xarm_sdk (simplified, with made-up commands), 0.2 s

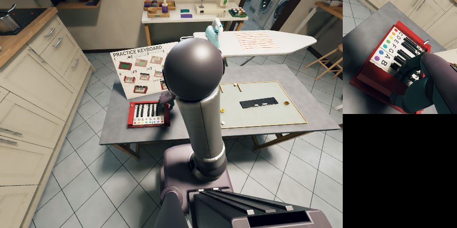R 382 149 78, -4 1 -100, 0 100 1, 24, tips 14 28 124, 23 67 125, 6 67 125, -10 42 56, -22 42 51. Base. Head -4 60. Camera 8 149 666, 50 -4 -87, -8 -100 0
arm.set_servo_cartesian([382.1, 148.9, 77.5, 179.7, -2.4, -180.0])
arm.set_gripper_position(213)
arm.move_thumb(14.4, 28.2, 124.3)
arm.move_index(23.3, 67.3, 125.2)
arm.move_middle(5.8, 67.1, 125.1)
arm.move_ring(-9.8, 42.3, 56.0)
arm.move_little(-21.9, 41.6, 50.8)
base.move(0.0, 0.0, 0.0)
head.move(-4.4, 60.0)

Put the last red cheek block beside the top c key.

arm.set_servo_cartesian([382.1, 146.9, 71.8, 179.8, -1.5, -178.7])
arm.set_gripper_position(83)
arm.move_thumb(15.8, 44.3, 119.5)
arm.move_index(22.5, 59.8, 123.3)
arm.move_middle(5.6, 58.5, 122.2)
arm.move_ring(-9.9, 42.4, 55.9)
arm.move_little(-21.1, 40.8, 51.4)
